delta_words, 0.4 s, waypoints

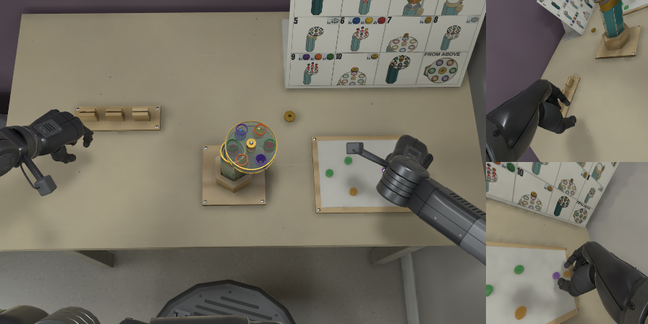R 330 1038 328, 1 100 -1, 56 0 83, 14, tips 15 26 124, 15 67 126, 6 44 74, -10 40 66, -21 39 60. L -327 961 333, -1 100 0, -65 -1 -76, 13, tips 15 -27 125, 15 -67 125, 7 -44 74, -10 -40 66, -21 -39 60. Base. Camera 1091, 1 95 31, 100 -1 0

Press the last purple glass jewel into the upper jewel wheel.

R down 10 tipaway 0 open 1t500500501i500501500m500500500r500500500l500500499 L close 1i500501500m500500500r500500500l500500500 B500500500
